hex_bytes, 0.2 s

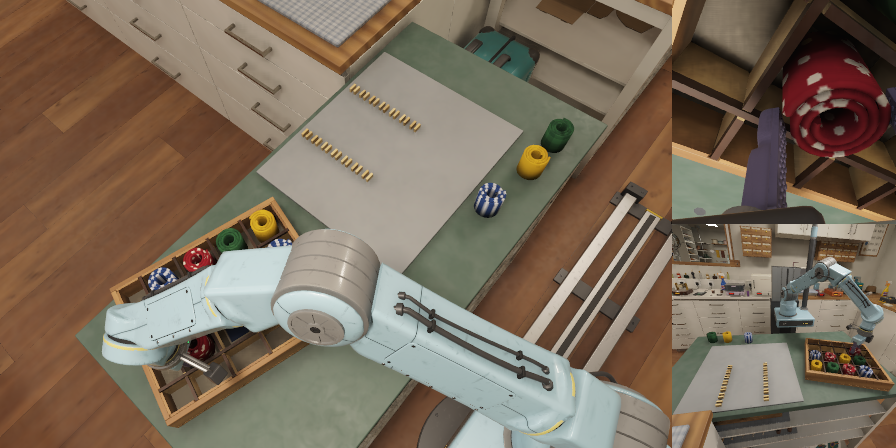R -320 837 163, 0 100 1, 22 -1 98, 53. Base. Camera 910, -6 89 44, 100 7 0

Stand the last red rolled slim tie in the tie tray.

8017FE82D8008008005BE800800800
